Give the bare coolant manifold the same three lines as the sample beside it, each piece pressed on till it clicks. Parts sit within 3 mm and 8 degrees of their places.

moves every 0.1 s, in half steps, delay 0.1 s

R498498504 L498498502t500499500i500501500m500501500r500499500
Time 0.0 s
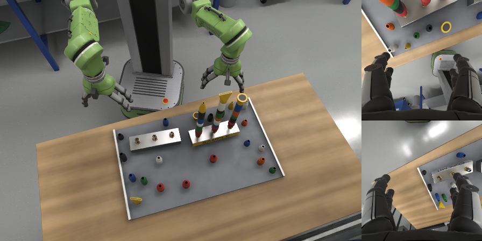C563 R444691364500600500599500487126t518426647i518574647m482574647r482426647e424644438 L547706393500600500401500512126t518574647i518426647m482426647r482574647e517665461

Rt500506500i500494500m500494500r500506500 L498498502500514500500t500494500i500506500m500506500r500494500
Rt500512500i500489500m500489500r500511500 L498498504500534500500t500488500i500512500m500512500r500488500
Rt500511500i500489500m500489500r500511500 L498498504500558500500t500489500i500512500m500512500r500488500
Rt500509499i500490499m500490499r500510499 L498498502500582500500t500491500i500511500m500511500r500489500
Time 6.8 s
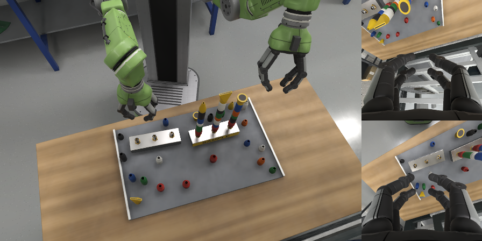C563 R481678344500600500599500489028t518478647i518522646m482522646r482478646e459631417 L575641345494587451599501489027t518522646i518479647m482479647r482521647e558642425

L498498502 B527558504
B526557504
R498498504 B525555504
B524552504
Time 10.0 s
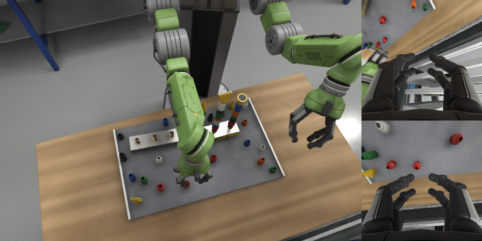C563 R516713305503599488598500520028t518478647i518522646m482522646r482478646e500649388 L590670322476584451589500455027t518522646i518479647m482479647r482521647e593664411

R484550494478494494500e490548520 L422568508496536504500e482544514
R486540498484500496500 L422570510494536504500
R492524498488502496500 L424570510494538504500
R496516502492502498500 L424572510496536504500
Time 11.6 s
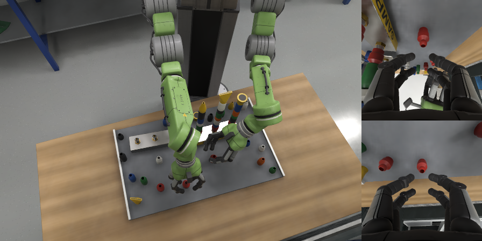C563 R512725302506596473598500522028t518478647i518522646m482522646r482478646e496662395 L536723330441577475539500408027t518522646i518479647m482479647r482521647e581687421

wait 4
R500498502 L502498500
hold
hold
hold
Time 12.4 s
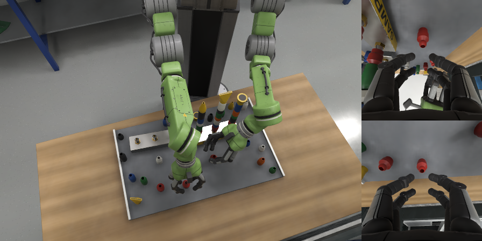C563 R512725302506596473598500522028t518478647i518522646m482522646r482478646e496662395 L536723329441577475539500408027t518522646i518479647m482479647r482521647e581687421

R502510502
R502524500
R502534500
R500534500t500503500i500498501m500498501r500502501
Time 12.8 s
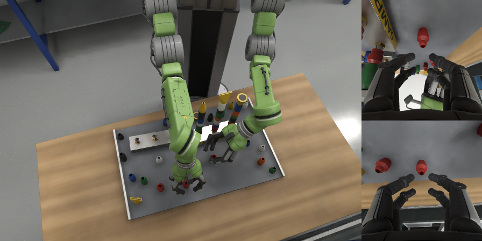C563 R513729302506596473598500522028t518478647i518522646m482522646r482478646e496662394 L536723329441577475539500408027t518522646i518479647m482479647r482521647e581687421

R500528502t500505500i500496501m500496501r500504501
R500518504t500505500i500495500m500495500r500505500
R500508504t500505500i500494500m500494500r500506500
Rt500505500i500494500m500494500r500506500
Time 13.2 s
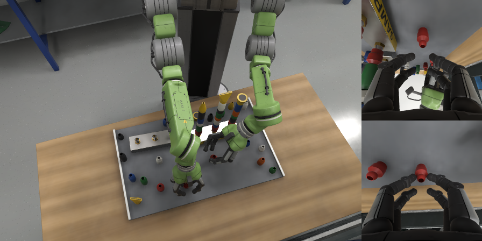C563 R513734301506596473598500522019t518483647i518518647m482517647r482483647e496663394 L536723329441577475539500408027t518522646i518479647m482479647r482521647e581687421

Rt500500499i500494500m500494500r500506500
Rt500499499i500500499m500494499r500506499
Ri500500499m500494500r500506500
Rm500495500r500505500
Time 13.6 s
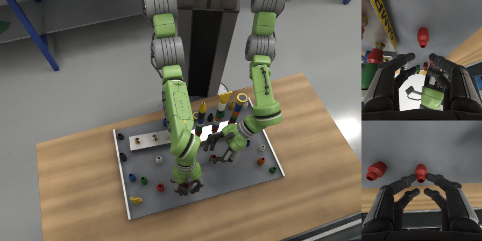C563 R513734301506596473598500522019t518482646i518517647m482511647r482489647e496663394 L536723329441577475539500408027t518522646i518479647m482479647r482521647e580687421

Rm500495500r500505500
Ri500498499m500498499r500502499
Rt500505498i500490496m500492496r500508496
Rt500506498i500490497
hold
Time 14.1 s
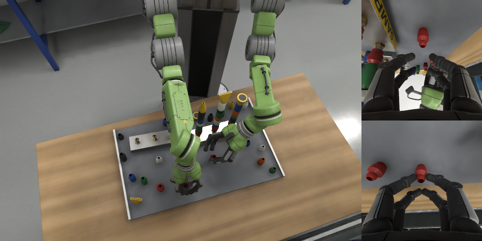C563 R513734302506596473598500522015t518483646i518514646m482506646r482494646e496663394 L536723329441577475539500408027t518522646i518479647m482479647r482521647e581687421

R498490502i500493498
R498480504
R496466514500500500500t500505499m500493497r500507497
R494456528502502500500t500506498i500492497m500492496r500508496
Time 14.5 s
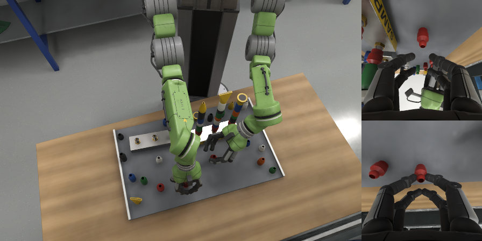C563 R513730302506596473598500522014t518484646i518514646m482506646r482494646e496664396 L536723329441577475539500408027t518522646i518479647m482479647r482521647e580687421

R484450552504502502500t500507498i500490497m500490496r500510496
R472450572506502502500t500508497i500488495m500489495r500511495
R461458582506502502500t500509497i500487495m500488494r500512494
R455468584506502500500i500485494m500486494r500514494
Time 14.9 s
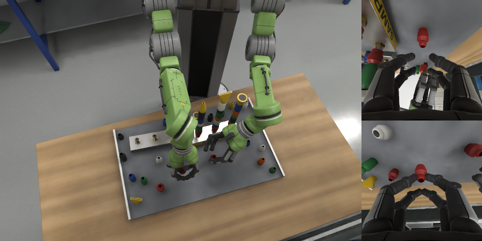C563 R507720316505597475598500521013t518485646i518514646m482506645r482494645e493669408 L536723329441577475539500408027t518522646i518479647m482479647r482521647e581687421

R449476586506500500500t500510496i500484493m500485493r500515493
R445482584t500511496i500482492m500484492r500516492
R441486582500498500500t500512495i500481491m500482491r500518491
R444490580498498500500t500513495i500480491m500481490r500519490
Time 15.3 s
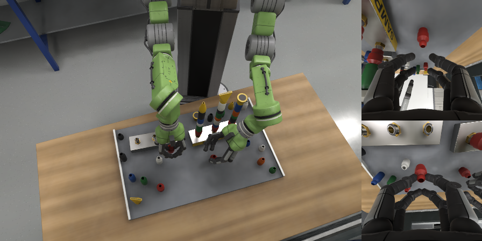C563 R496716334506597476598500521013t518485646i518514646m482505646r482495646e488674424 L536723329441577475539500408027t518522646i518479647m482479647r482521647e581687421

R452494568498498500500t500514494i500478490m500480489r500520489
R462498554498498500500i500477489m500479488r500521488
R474502536498498500500t500515493i500475487m500477487r500523487e492504536
R486504522498500500500e496500522
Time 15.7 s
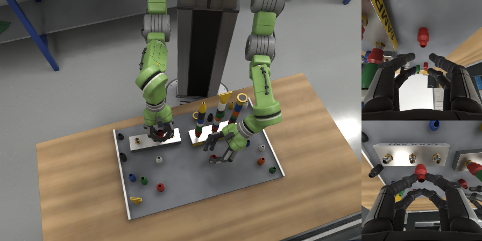C563 R488715345506596474597500522012t518486646i518514647m482505645r482495645e485676434 L536723329441577475539500408027t518522646i518479647m482479647r482521647e581687421

R494502510t500516493i500473486m500475486r500525486e498500508
Rt500517492i500471485m500474485r500526485e500500500
Ri500472485m500475485r500525485
R500498502
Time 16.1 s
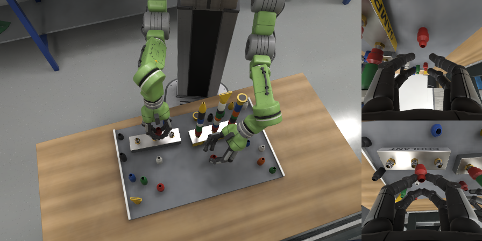C563 R487716347506596473598500522012t518486645i518514647m482505646r482495646e485677438 L536723329441577475539500408027t518522646i518479647m482479647r482521647e580687421

hold
hold
R488502498502500496500
R476506494504500492500
R476508494504500492500
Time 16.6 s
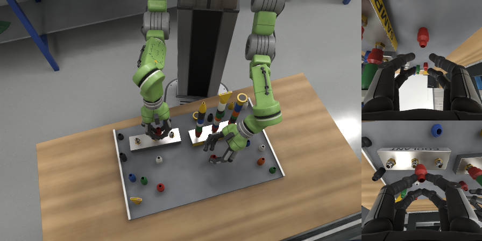C563 R486716346507596474597499522012t518486645i518514647m482505646r482495646e484677437 L536723329441577475539500408027t518522646i518479647m482479647r482521647e580687421

R482508498502500494500
R490510500
R498512502500500498500
R500512504
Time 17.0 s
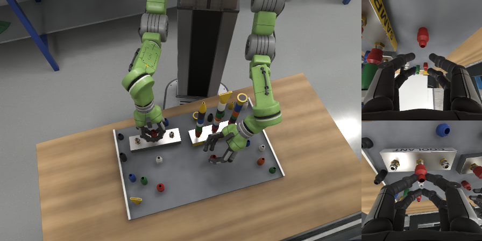C563 R482719345512596476597494522012t518486645i518514647m482505646r482495646e483677435 L535723329441577475539500408027t518522646i518479647m482479647r482521647e580687421

R500518504t500520491i500466480m500470480r500530480
R498522504t500523488i500461475m500465475r500535475
R498524504t500527485i500457469m500461470r500539470
R498526506i500456468m500461469r500539469
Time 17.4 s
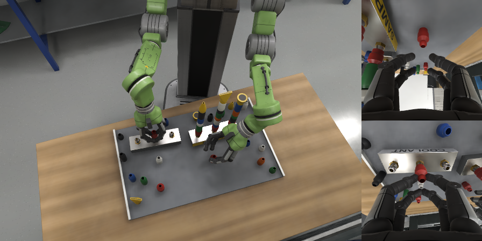C563 R482720345512596475597493522012t518487645i518515647m482505645r482495645e483677435 L536723330441577475539500408027t518522646i518479647m482479647r482521647e580687421

R498528506t500528483m500460468r500540468
Rt501529483i500455467m500459467r500541467
Rt501530482i500454466m500459466r500541466
Ri500453465m500458465r500542465
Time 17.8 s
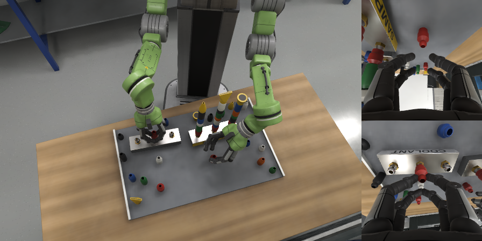C563 R482722345512596475597493522011t518487644i518515647m482504645r482495645e483678436 L536723329441577475539500408027t518522646i518479647m482479647r482521647e580687421

Rt501531481i500452464m500457463r500543463
L498500500
R500508504t500523488i500462476m500468477r500532477 L500512500
R500498502t500505497i500486492m500494494r500506494 L500524500
R500496502t500492502i500505500m500515501r500485501 L500532500
Rt500490503i500508500m500517502r500483502 L500534502t500498500i500503500m500503500r500497500
